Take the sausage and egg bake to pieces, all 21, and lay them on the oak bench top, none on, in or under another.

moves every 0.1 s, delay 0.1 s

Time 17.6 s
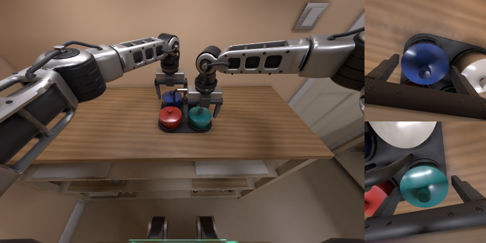C548 R519589337499600500600501501106e581520303 L488588366500600500600500501106e448530307 E500548

hold
hold
R500500500500500500476 L500500500500500500476
hold
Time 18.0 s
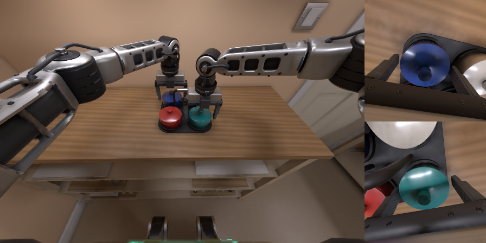C548 R519590337499600500600501501106e581520303 L488590366500600500600500501106e447530307 E500548

hold
hold
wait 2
R501490500e499490499 L499489500
R503480499500501500500e502485497 L495479500500498500500
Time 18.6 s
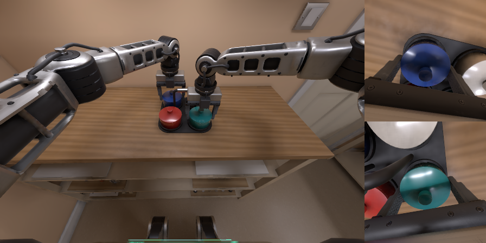C548 R519590337500600500600500501091e581520303 L488590366500600500600500501092e448530307 E500548

R510479495500507500500e511489494 L484478499501489500500
R520484491500515500500 L474485498500480500500
R530491490500523500500 L464492498500473500500
R537496488500527500500 L459497496500468500500e462493495
